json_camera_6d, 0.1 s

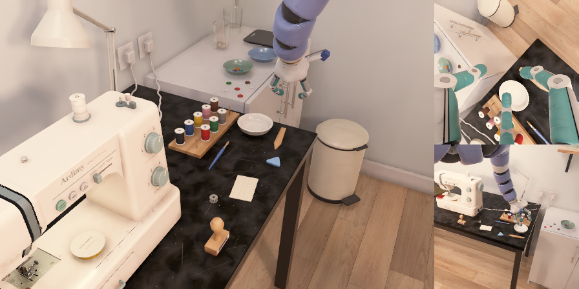R 216 -162 1155, 19 40 90, -29 90 -33, 56, tips 0 -43 147, 28 16 147, -28 16 147. Camera 699, 0 -81 -58
{"arm": {"position": [0.216, -0.162, 1.155], "rotation": [0.938, 0.196, -0.284, -0.289, 0.897, -0.335], "gripper": 0.056, "thumb": [0.000, -0.043, 0.147], "index": [0.028, 0.016, 0.147], "middle": [-0.028, 0.016, 0.147]}}

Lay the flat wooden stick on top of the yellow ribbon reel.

{"arm": {"position": [0.198, -0.130, 1.149], "rotation": [0.941, 0.198, -0.273, -0.275, 0.919, -0.281], "gripper": 0.040, "thumb": [0.000, -0.031, 0.147], "index": [0.023, 0.013, 0.147], "middle": [-0.023, 0.013, 0.147]}}
